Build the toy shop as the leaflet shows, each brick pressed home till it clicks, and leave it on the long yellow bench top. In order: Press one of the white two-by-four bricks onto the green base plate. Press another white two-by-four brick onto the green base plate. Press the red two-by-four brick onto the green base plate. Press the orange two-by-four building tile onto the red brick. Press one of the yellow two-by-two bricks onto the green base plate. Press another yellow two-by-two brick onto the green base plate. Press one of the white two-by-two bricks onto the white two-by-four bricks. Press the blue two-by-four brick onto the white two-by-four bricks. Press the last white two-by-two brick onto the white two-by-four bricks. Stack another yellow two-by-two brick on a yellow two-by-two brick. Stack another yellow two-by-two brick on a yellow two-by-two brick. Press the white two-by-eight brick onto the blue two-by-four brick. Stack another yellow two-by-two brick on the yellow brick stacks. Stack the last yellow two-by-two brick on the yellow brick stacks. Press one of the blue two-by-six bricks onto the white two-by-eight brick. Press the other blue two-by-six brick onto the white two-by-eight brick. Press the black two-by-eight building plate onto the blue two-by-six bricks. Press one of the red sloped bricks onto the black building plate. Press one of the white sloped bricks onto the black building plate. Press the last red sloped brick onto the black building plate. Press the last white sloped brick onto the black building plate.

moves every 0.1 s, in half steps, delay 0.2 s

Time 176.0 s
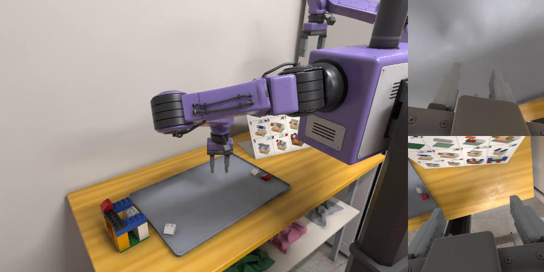C525 R615545548501600500588499548094e688513511 L517639466500600498600500506043e480555399

L639526575502456499500e554542630
L636532572500458500500e566544623
L615538561502466499500e568544602
L583544545502480499500
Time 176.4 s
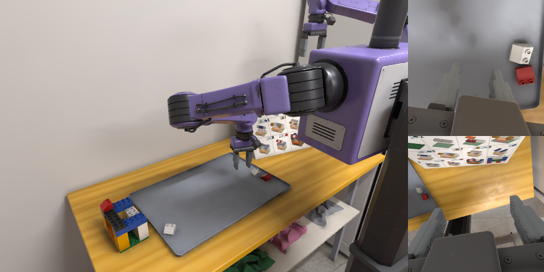C525 R615545548501600500588499548094e688513511 L541644479500600498595500531043e488562422

L546540524
L518526511
hold
L498502501
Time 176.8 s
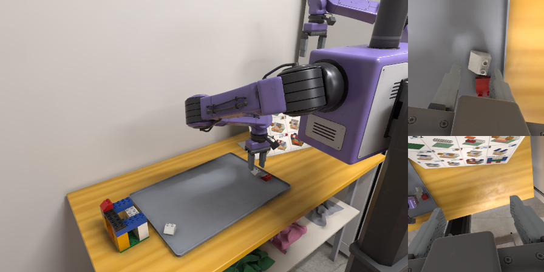C525 R615545548501600500588499548094e688513511 L552651485500600499592500539043e496567432

hold
hold
hold
L501514502
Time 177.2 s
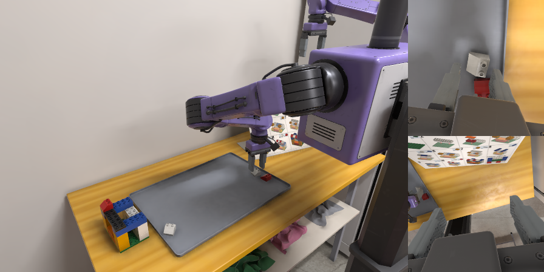C525 R615545548501600500588499548094e688513511 L552651485501600499592500539043e496567432

L501530502
L503540501
L501538502
L501526502
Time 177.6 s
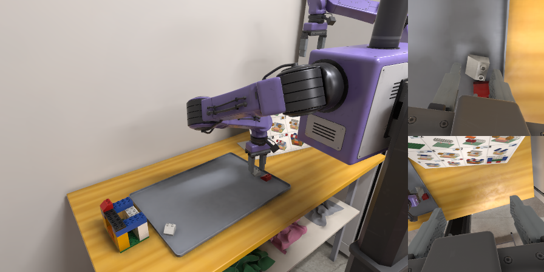C525 R615545547501600500588499548094e688513511 L552655485501600499592500539043e497569433

L500512500500500500460
L499504498500500500460
L501500497500500500469
L500500500e500506496
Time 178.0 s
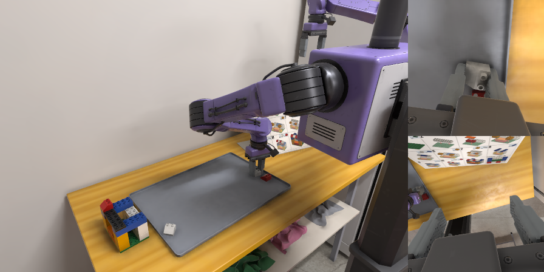C525 R615545548501600500588499548094e688513511 L552658485501600499592500539031e498570433

L500496500
L499476498
L493454495
L464434477500498500500e458460467
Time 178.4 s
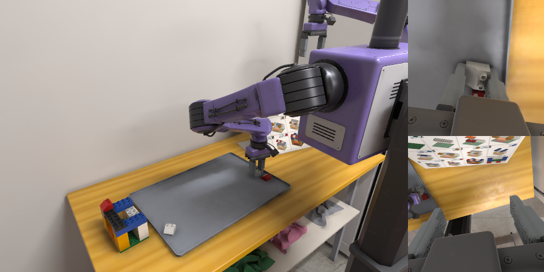C525 R615545548501600500588499548094e688513511 L552657485501600499592500539031e498571433

L428430454500496500500e438454432
L391442431500492500500e427454397
L373456418500492500500e428452375
L363468413498490501500e440456364
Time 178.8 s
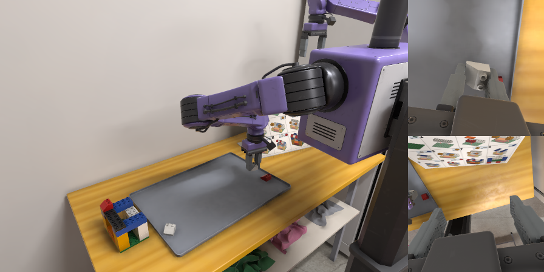C525 R616545548501600500588499548094e688513511 L543646479501600500591499541031e489563423

L362470411498492501500e454452358
L363472413498490501500e469454357
L363474413498492501500e483454362
L361478414498490501500e496458364
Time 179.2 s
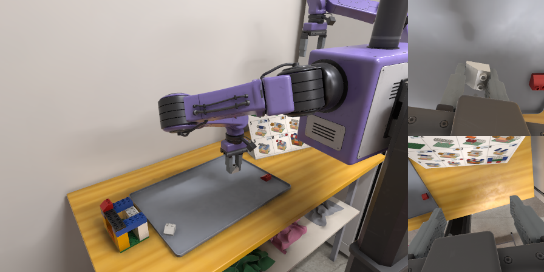C525 R615545548501600500588499548094e688513511 L520640465501600500589499545031e480555399

L360478412498492501500e508462373
L360476412498492501500
L363472413498492501500
L364472414500490500500
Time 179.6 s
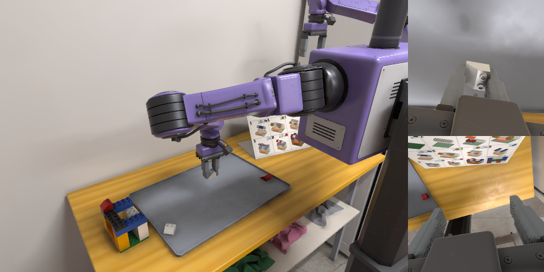C525 R615545547501600500588499548094e688513511 L496637450501600500587500550031e480548376

L364474414500490500500
L364478414500488500500
L363478413498488501500
L364478414498490501500
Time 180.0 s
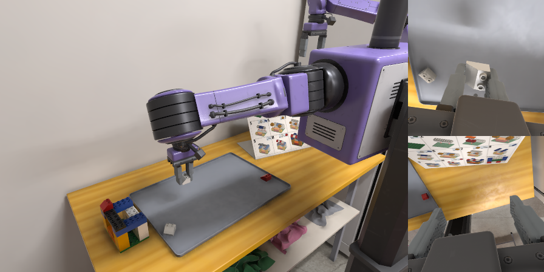C525 R615545548501600500588499548094e688513511 L473632435501600500584499555031e485543361

L365478414498492501500
L365478414500494500500
L363480413500494500500
L363484413500492500500
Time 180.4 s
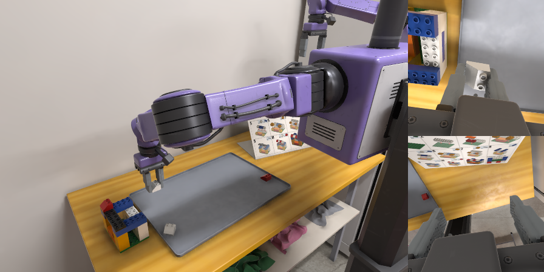C525 R615545548501600500588499548094e688513511 L450628420501600499581499559031e489542355

L373494418499492503500
L401510437499492503500
L431524456
L465522479
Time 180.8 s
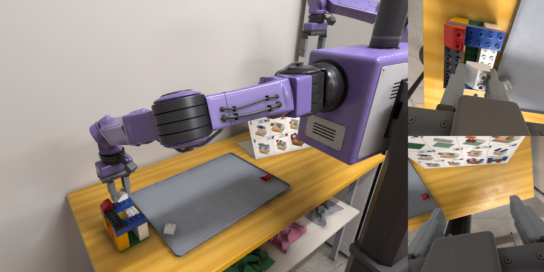C525 R615545547501600500588499548094e688513511 L429627406502600500578499563031e488542357

hold
hold
hold
hold
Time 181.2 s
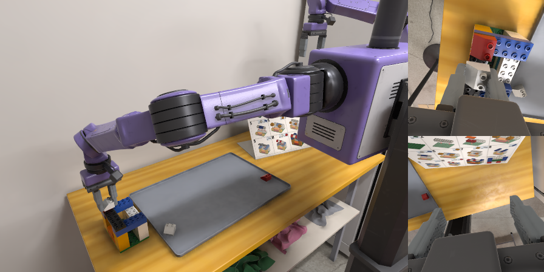C525 R615545548501600500588499548094e688513511 L424630403501600499577500563031e486543359

hold
L503506501
L505512501
L505522501
L503526501
